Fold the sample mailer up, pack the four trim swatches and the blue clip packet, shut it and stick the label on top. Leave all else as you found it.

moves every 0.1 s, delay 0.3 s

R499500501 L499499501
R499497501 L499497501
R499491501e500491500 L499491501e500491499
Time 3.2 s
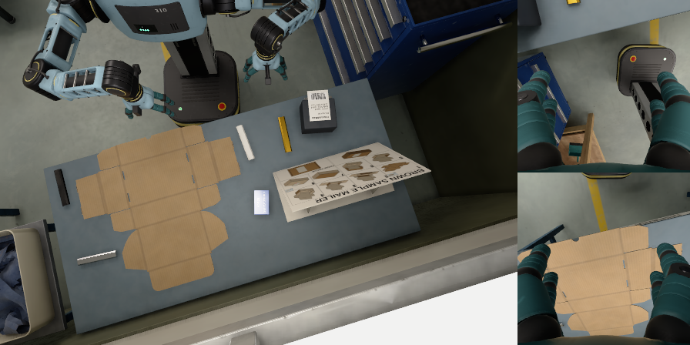C583 R414727325500600499600500507112t519434631i519566631m481566631r481434631e346704338 L505735360499600500400499492112t519566631i519434631m481434631r481566631e542714418

R499482501e500482500 L499482501e500482500
R499473501e500474500 L499473501e500473499
R498466501e501470500 L499466501e500469498
R498465501e502469500 L499465501e500468497
R499467501e501470500 L499467501e500469498
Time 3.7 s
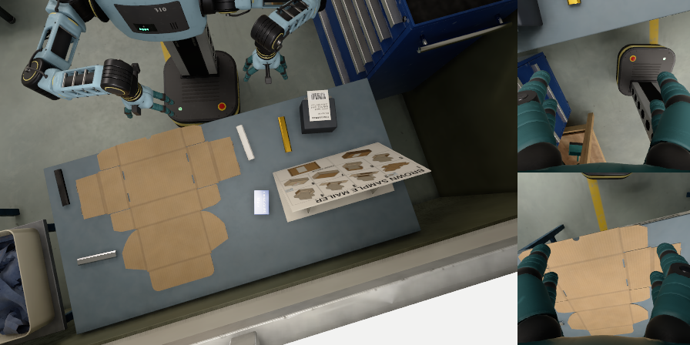C583 R414723325500600499600500507112t519434631i519566631m481566631r481434631e347699338 L506732360499600500400499492112t519566631i519434631m481434631r481566631e542710418

R499471501e501471500 L499470501e500470499
R499473501e500472500 L499472501e500472500
R499476501e499474500 L499475501e500473501
R499482501e499479500 L499481501e500478502
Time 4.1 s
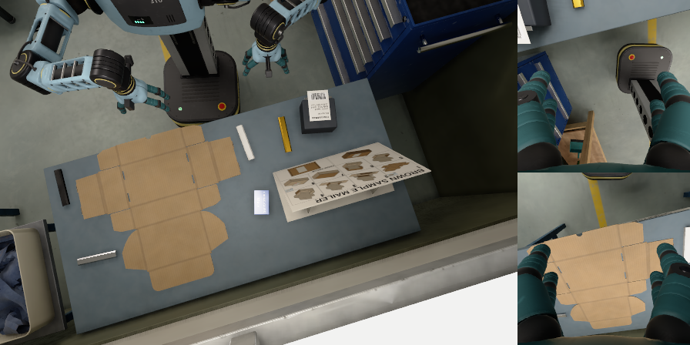C583 R414712325500600499600500507112t519434631i519566631m481566631r481434631e347689338 L506721360499600500400499492112t519566631i519434631m481434631r481566631e542700417

hold
hold
hold
hold
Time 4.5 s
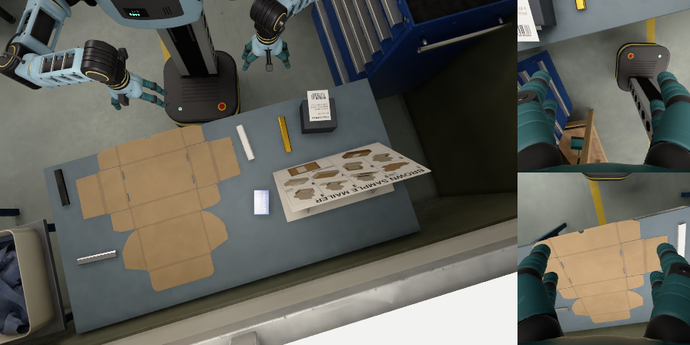C583 R414705325500600499600500507112t519434631i519566631m481566631r481434631e346682338 L506713360499600500400499492112t519566631i519434631m481434631r481566631e542692418

L498499501 B501498501
B504490506
R498499501 B508477514
B514464523
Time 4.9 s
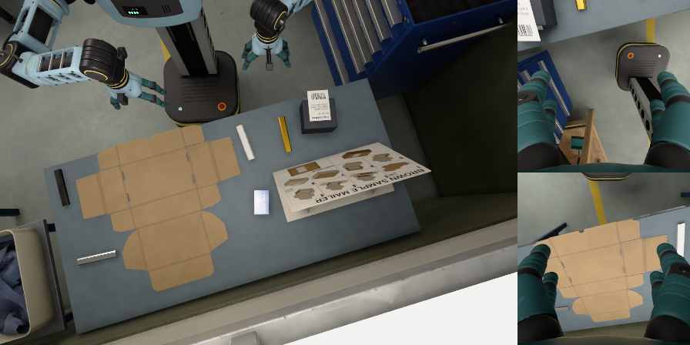C583 R414704325500600499600500507112t519434631i519566631m481566631r481434631e346681338 L506713360499600500400499492112t519566631i519434631m481434631r481566631e541692418

B518454529
B522446533
B523441536
B524441537
